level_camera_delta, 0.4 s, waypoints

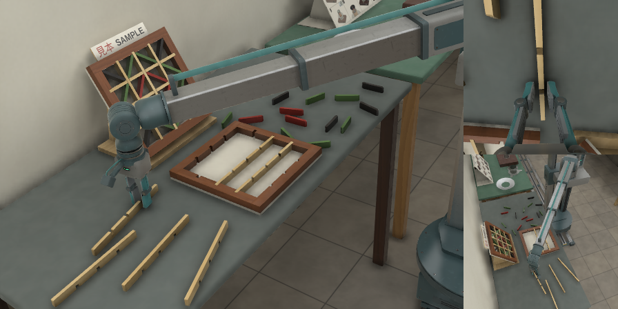R -309 887 1153, 0 100 0, -89 0 46, 21. Camera 910, -5 56 83, 100 9 0

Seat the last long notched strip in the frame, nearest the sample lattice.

R500500500500500500479
